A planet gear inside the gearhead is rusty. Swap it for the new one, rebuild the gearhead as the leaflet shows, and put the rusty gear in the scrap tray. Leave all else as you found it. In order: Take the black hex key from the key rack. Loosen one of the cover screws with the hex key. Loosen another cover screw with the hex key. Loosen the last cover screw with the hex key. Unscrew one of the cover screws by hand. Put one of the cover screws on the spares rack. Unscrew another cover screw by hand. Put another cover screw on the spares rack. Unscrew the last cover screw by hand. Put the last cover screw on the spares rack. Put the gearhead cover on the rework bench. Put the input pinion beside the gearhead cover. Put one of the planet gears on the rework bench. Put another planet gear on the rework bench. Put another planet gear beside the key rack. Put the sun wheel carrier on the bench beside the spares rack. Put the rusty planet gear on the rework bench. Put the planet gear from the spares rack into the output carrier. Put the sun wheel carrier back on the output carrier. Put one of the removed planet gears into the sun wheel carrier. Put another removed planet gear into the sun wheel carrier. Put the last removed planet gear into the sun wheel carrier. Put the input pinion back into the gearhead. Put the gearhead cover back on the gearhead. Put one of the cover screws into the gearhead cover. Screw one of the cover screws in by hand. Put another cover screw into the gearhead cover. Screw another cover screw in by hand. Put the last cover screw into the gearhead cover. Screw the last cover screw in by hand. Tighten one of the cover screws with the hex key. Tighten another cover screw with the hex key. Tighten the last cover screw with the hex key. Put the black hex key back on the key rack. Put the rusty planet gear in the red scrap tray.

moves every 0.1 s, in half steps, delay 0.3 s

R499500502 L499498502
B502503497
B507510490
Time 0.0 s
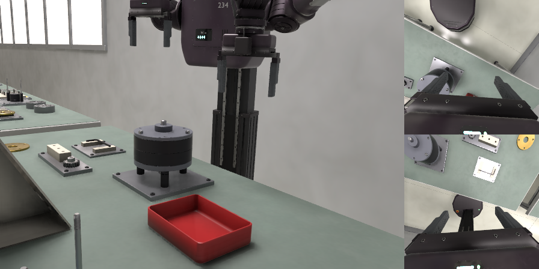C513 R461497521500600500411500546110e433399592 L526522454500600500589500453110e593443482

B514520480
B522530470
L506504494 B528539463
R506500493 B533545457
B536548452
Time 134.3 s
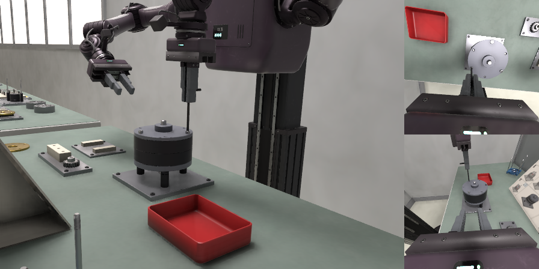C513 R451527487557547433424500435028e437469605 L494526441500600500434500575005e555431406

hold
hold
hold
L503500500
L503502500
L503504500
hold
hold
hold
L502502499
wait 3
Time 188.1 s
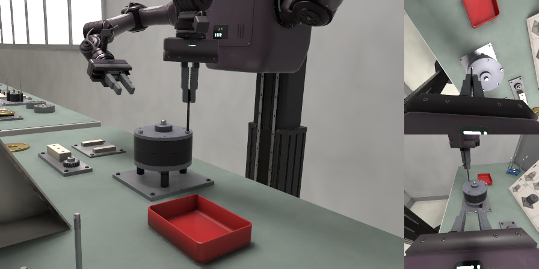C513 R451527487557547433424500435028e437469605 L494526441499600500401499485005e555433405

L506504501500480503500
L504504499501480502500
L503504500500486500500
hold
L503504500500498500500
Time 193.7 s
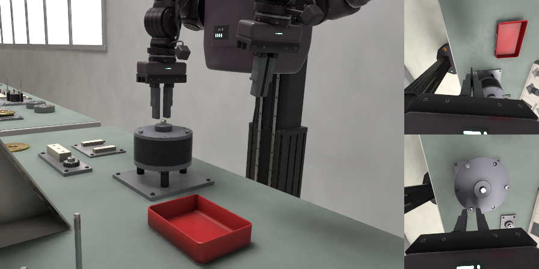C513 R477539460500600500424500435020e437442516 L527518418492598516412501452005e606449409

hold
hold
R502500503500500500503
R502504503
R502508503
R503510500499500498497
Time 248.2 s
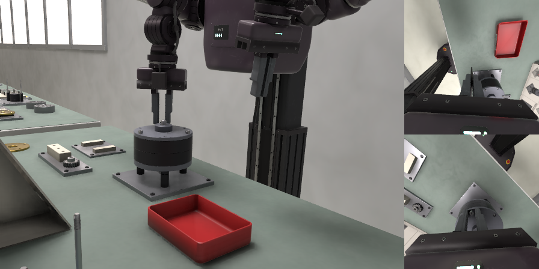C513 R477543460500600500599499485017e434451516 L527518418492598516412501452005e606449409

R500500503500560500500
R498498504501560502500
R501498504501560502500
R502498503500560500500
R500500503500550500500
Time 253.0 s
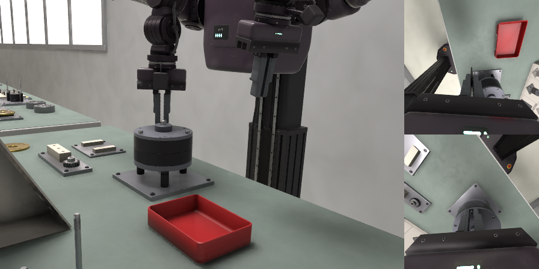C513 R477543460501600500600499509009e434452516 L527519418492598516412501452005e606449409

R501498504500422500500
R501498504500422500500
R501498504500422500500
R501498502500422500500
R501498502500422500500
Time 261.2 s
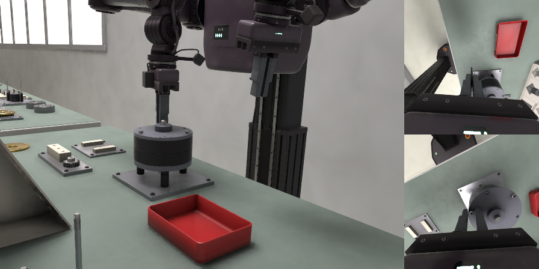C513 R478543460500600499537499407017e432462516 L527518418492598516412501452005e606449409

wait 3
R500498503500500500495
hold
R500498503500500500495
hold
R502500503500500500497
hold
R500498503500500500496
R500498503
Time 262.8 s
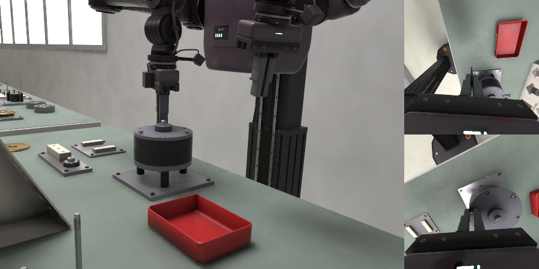C513 R478543460500600500537500407009e432462516 L527518418492598516412501452005e606449409

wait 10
R500498503500482500500
R500498503500450500500
R500498503500430500500
R500498503500424500500
R500498503500422500500
R500498503499420498500
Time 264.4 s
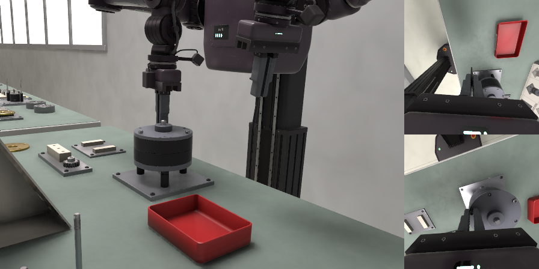C513 R477543460500600500553500415009e432461516 L527518418492598516412501452005e606449409

R501498504499422498500
R501498504498422501500
R501498504498422501500
R502498503500422500500
R502498503500422500500
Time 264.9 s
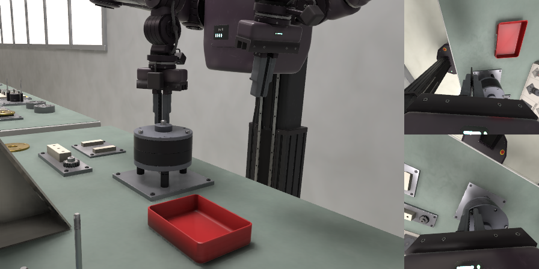C513 R477543460501600500596499473009e433458516 L527518418492598516412501452005e606449409

R502498503500422500500
R502498503499422498500
R502498503499422498500
R500498503500422500500
R500498503500422500500
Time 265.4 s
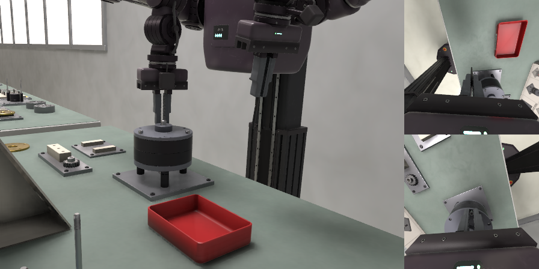C513 R477543460500600500589500546009e434454516 L527518418492598516412501452005e606449409

R500498503500422500500
R501498502500422500500
R501498502500422500500
R501498502500422500500
R501498504500422500500
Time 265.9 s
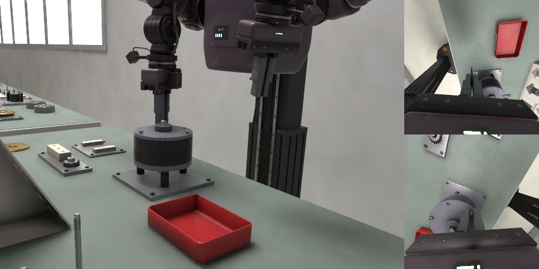C513 R478543460501600500534499594009e435450515 L527518418492598516412500452005e606449409

R501498504500440500500
R501498504500472500500
hold
hold
R501498504500500500500
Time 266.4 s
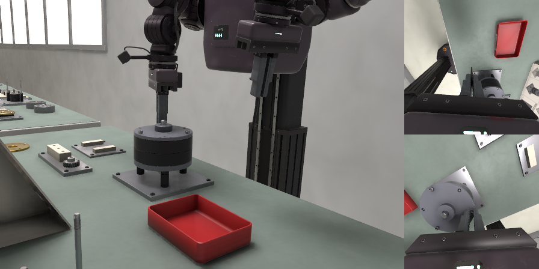C513 R478543460500600501466499594009e437445515 L527519418492598516412501452005e606449409

hold
hold
R500496503
hold
R501498504
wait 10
R500498503
hold
hold
hold
hold
hold
R500498503500500500508
hold
hold
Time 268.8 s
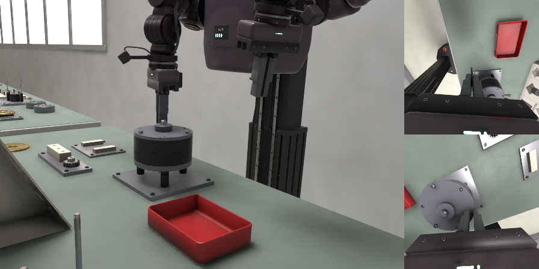C513 R478543460500600501463499593009e437445515 L527518418492598516412501452005e606449409

hold
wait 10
R501500504
R502502506
hold
hold
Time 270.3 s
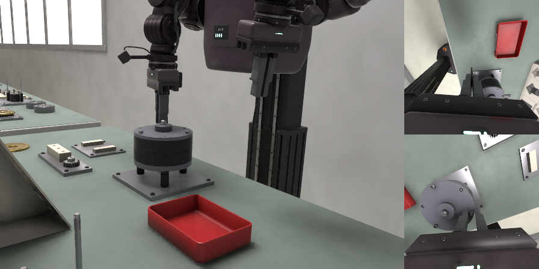C513 R478542460500600501463499593017e437445515 L527518418492598516412501452005e606449409

hold
R501498502500500500495
hold
R500498503498500501495
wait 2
R501500504500500500496
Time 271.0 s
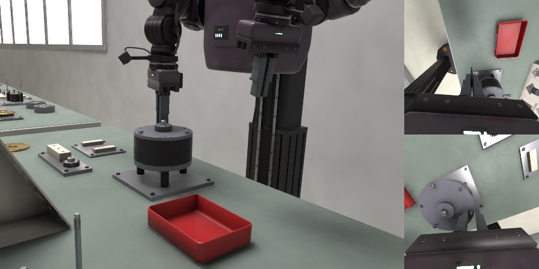C513 R478543460500600501463499593017e437445515 L527518418492598516412501452005e606449409

hold
hold
hold
hold
R501498504500500500497
hold
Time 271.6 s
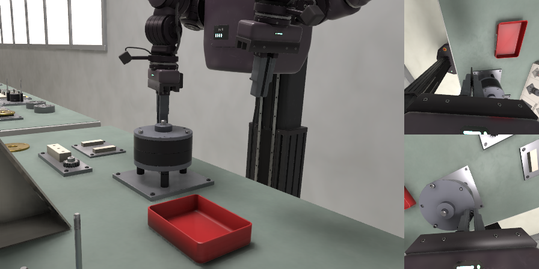C513 R478543460500600500463500593009e437445515 L527519418492598516412501452005e606449409

hold
hold
hold
R500498503
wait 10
R500498503500500500507
hold
hold
hold
hold
hold
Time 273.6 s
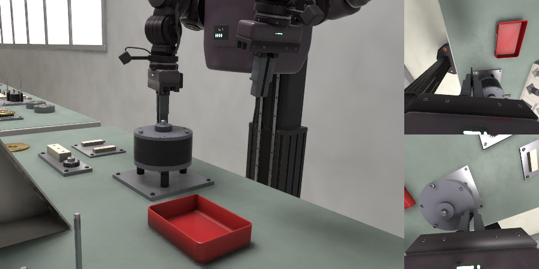C513 R478543460500600501463499593011e437445515 L527518418492598516412501452005e606449409

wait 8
R501500504500514500500
R501500504500538500500
R500498503498556501500
R501498502498560501500
R501500502500560500500
R500500503500560500500
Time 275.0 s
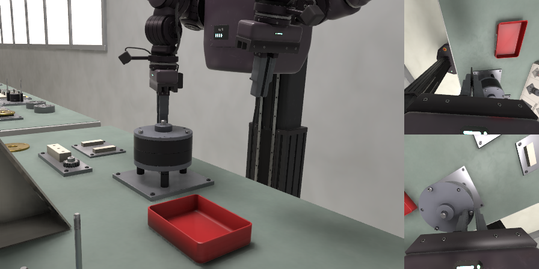C513 R478543460500600501471499596016e436446515 L527518418492598516412501452005e606449409

R500498503500560500500
R501498504500560500500
R501500504500562500500
R502500503500562500500
R501498502498560501500
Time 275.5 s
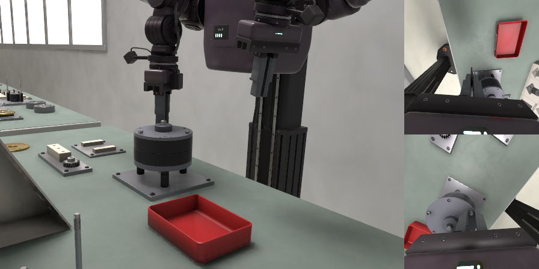C513 R478543460500600501533499594016e435450515 L527519418492598516412501452005e606449409

R500498503498560501500
R500498503500560500500
R500500503500560500500
R500500503500560500500
R500498503500560500500
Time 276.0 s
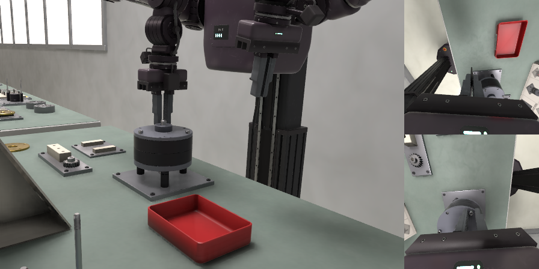C513 R478543460500600501576500565016e434455515 L527518418492598516412501452005e606449409

R500498503500560500500
R501500504500560500500
R501498504501560502500
R501498504501562502500
R502500503498562501500
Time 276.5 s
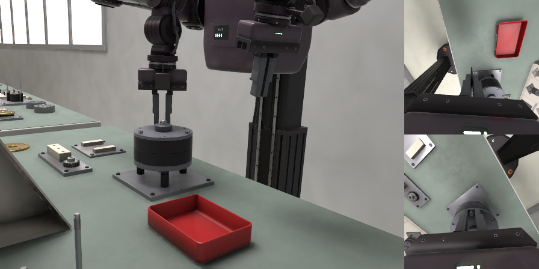C513 R478543460501600501600499507016e433458515 L527518418492598516412501452005e606449409

R501500502498560501500
R500498503500560500500
R500498503500560500500
R501500502500560500500
R501500502500560500500
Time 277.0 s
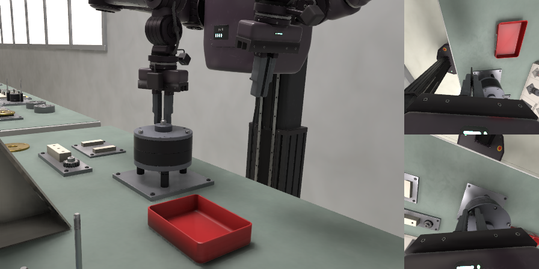C513 R478543460500600501587500451016e433462515 L527518418492598516412501452005e606449409

R501498504500560500500
R500498503500546500500
R501498502500522500500
hold
hold
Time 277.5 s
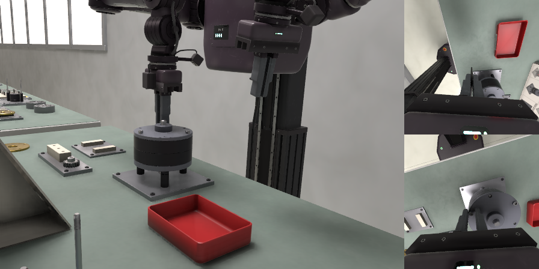C513 R478543460501600501546500411016e432463515 L527519418492598516412501452005e606449409

hold
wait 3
R499500506498500501495
hold
R500498503500500500495
R501498502
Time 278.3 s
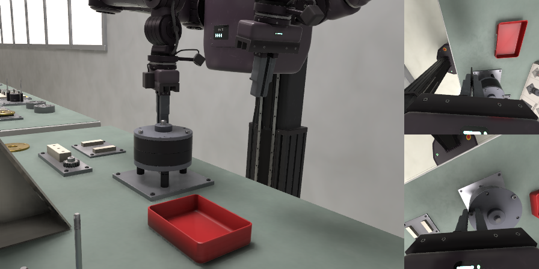C513 R478543460501600501537501407016e433462515 L527518418492598516412501452005e606449409

R501498502500500500504
R500500503500500500504
hold
R501498502500500500504
hold
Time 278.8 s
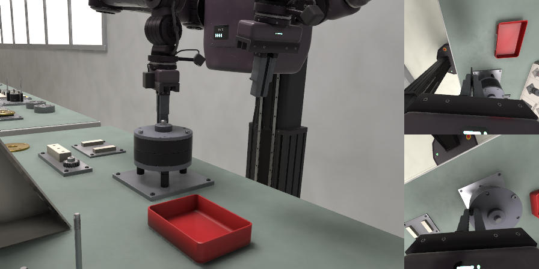C513 R478543460500600501537501407011e433462515 L527518418492598516412501452005e606449409

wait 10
R501498504
hold
hold
hold
R500498503500494500500
R500498503500480500500
R500498503499472498500
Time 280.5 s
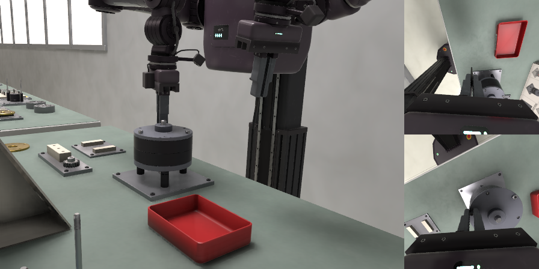C513 R478543460500600501537501407009e433462515 L527519418492598516412501452005e606449409

R500498503499470498500
R500498503498470501500
R500498503498470501500
R501498502500470500500
R501498502500470500500
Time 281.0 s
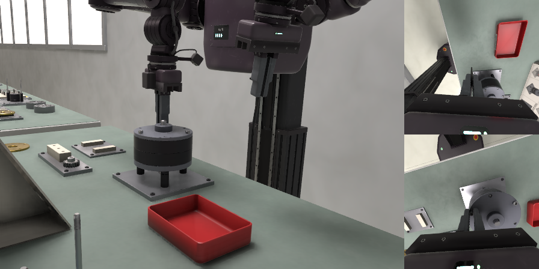C513 R478543460501600501553500415009e432461515 L527518418492598516412500452005e606449409

R501498502500470500500
R502498503500470500500
R502498503499470498500
R502498503499470498500
R500498503500470500500
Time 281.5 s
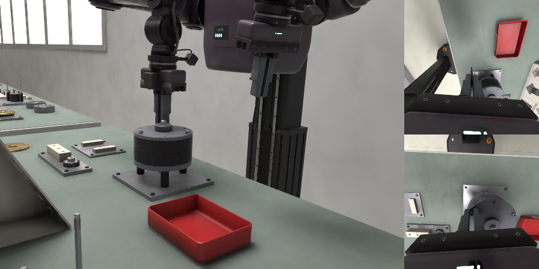C513 R478543460500600501575501434009e433460515 L527518418492598516412501452005e606449409

R500498503500470500500
R500498503500470500500
R501498502499470498500
R500498503499470498500
R500498503500470500500
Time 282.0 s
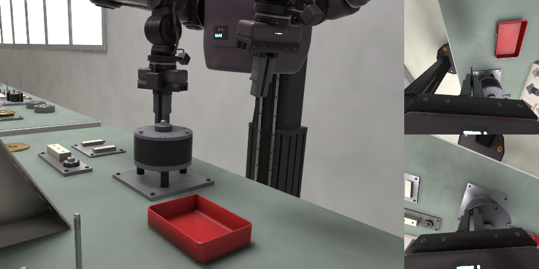C513 R478543460500600501590500456009e433459515 L527518418492598516412501452005e606449409

R500498503498476501500
hold
hold
R501498502500496500500
R500498503500470500500
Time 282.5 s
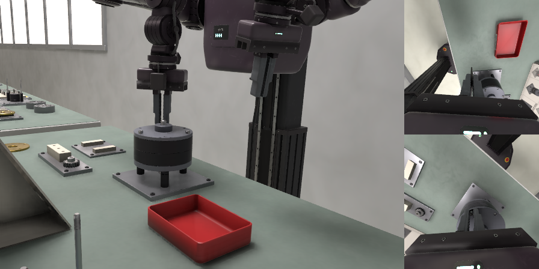C513 R477543460500600501599500485009e433457515 L527519418492598516412501452005e606449409

R500498503500442500500
R500498503500428500500
R500498503500426500500
R500498503499428498500
R500498503499428498500
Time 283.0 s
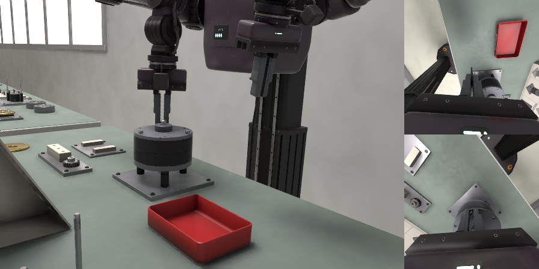C513 R477543460500600501600500502009e433456515 L527518418492598516412501452005e606449409

R500498503500428500500
R500498503500428500500
R500498503500426500500
R500498503500426500500
R500500503500428500500
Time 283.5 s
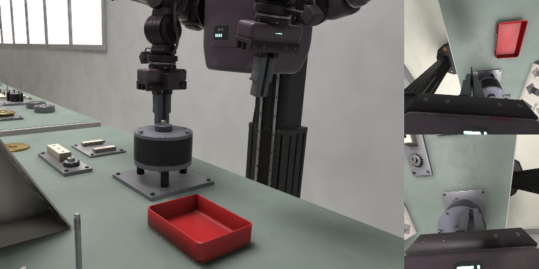C513 R477543460500600501571500570009e434452515 L527518418492598516412501452005e606449409

R500500503500428500500
R501498502500428500500
R501498502500428500500
R501498502500432500500
R501498502500458500500
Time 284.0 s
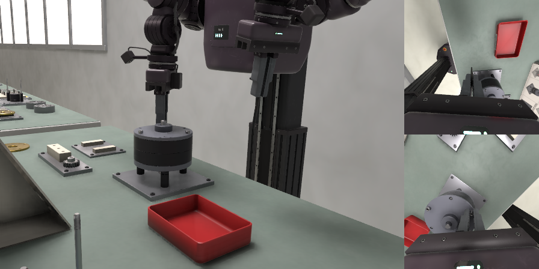C513 R477543460500600500509500600009e435448515 L527518418492598516412501452005e606449409

R501498504500486500500
hold
hold
R500498503
hold
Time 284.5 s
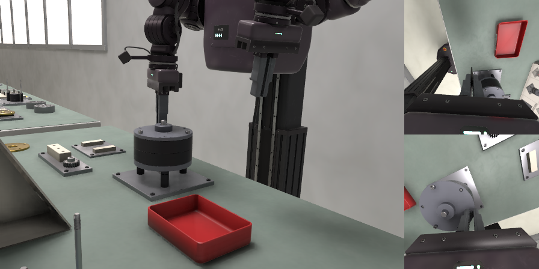C513 R477543460499600500463499593009e437445515 L527519418492598516412501452005e606449409

R500496503
hold
R500498503
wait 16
R500498503500500500515
R500498503500500500507
hold
hold
hold
hold
hold
hold
hold
hold
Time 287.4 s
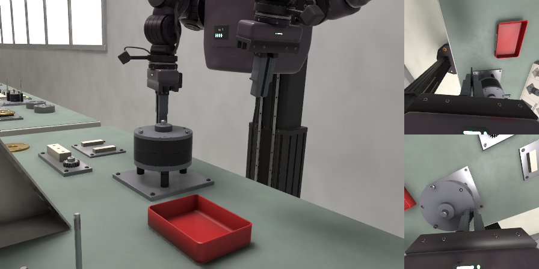C513 R477543460500600501463499593009e437445515 L527518418492598516412501452005e606449409

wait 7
R501500504500506500500
R501500504500528500500
R502498503500550500500
R501498502498560501500
R500500503498562501500
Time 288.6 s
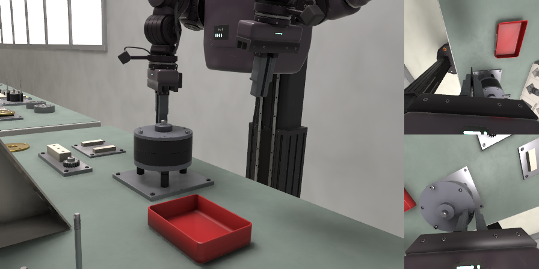C513 R477543460500600501468499595016e437445515 L527518418492598516412501452005e606449409

R500500503500560500500
R500498503500560500500
R501498504500560500500
R502498503500560500500
R501500504500560500500
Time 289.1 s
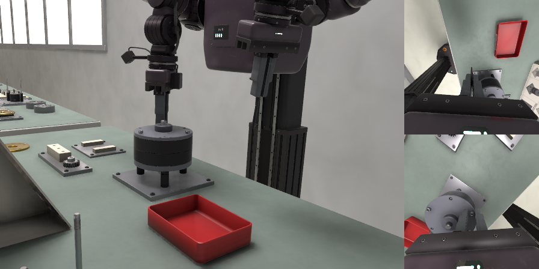C513 R477543460500600501524499597016e435449515 L527518418492598516412501452005e606449409

R501500504498560501500
R500498503498560501500
R501498502500560500500
R501500502500562500500
R501500504500560500500
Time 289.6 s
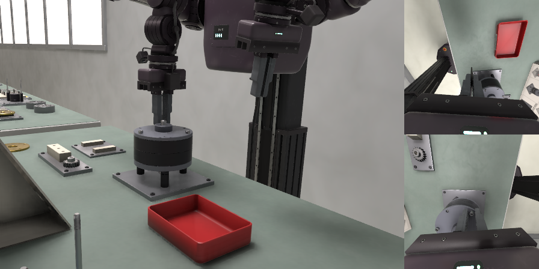C513 R477543460500600501569499572016e434453515 L527518418492598516412501452005e606449409

R501498504500560500500
R500498503500560500500
R500500503501560502500
R500500503500560500500
R501498502500562500500
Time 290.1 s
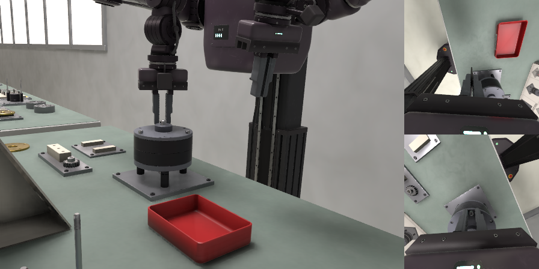C513 R478543460500600501599499517016e433457515 L527518418492598516412501452005e606449409

R500498503500562500500
R501498504498560501500
R501498504500560503500
R501500504501560502500
R501500502500560500500
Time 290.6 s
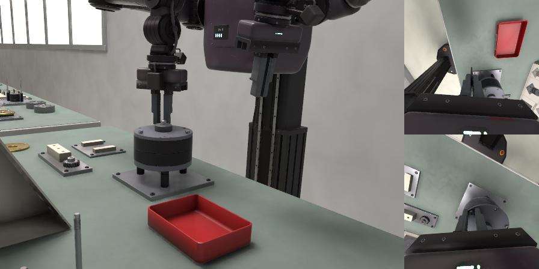C513 R477543460501600501594499465016e433461515 L527518418492598516412501452005e606449409

R501498502500560500500
R501498502500560500500
R500500503500554500500
R500500503500532500500
hold
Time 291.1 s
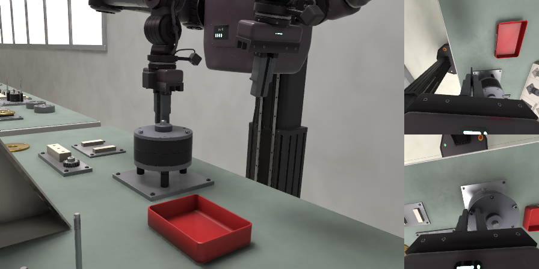C513 R477543460500600501555501416016e433462515 L527518418492598516412501452005e606449409

R501498504
R501498504498500501500
hold
hold
hold
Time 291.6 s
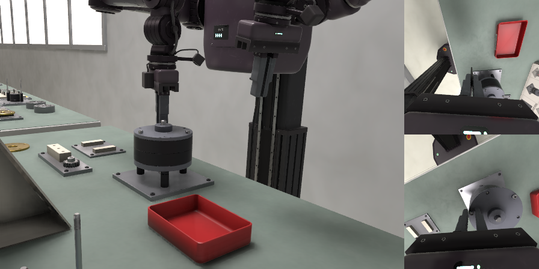C513 R477543460501600501537501407016e433462515 L527518418492598516412501452005e606449409

R500498503500500500495
hold
R502500503500500500495
R502500503500500500497
hold
R500498503500500500497
hold
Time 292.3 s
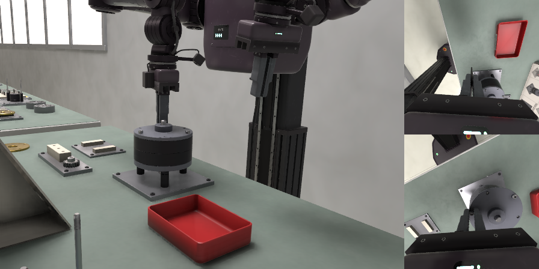C513 R478543460500600501537501407011e433462515 L527518418492598516412501452005e606449409

R500498503499500498497
hold
R500498503500500500500
hold
hold
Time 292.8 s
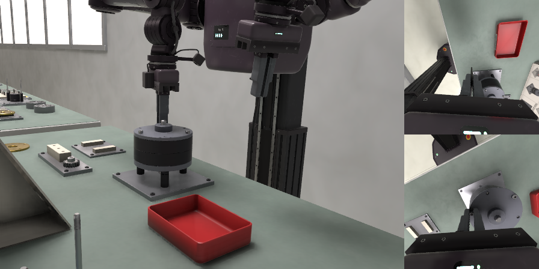C513 R478543460501600501537500407009e432462516 L527518418492598516412501452005e606449409

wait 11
R500498503500492500500
R500498503500464500500
R500498503500436500500
R500498503498424501500
R500498503498422501500
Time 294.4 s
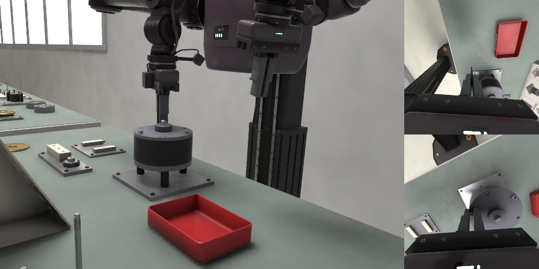C513 R478543460501600501537500407009e432462516 L527518418492598516412501452005e606449409

R500498503500422500500
R500498503499422498500
R500498503499422498500
R500498503500422500500
R500498503500422500500
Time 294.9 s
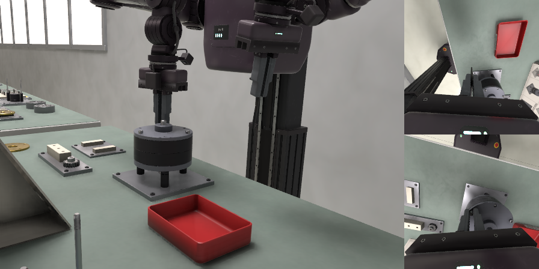C513 R478543460500600501588500453009e433459515 L527518418492598516412501452005e606449409

R500498503500422500500
R500498503500420500500
R500498503499420498500
R500498503499422498500
R500498503500422500500
